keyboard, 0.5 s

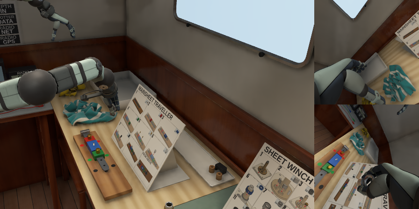R -156 565 1058, 21 98 3, -16 0 99, 16, tips 12 25 105, 18 54 106, 3 53 105, -10 48 102. L -424 380 1430, 0 100 0, -80 0 -60, 81, tips 13 10 103, 18 -89 104, 3 -89 105, -11 -90 102. Base. Camera 1660, 1 45 89, 100 -3 0

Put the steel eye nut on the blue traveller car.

R> a73 f91 w62 q26 x15 index 0 1 0 L> w1
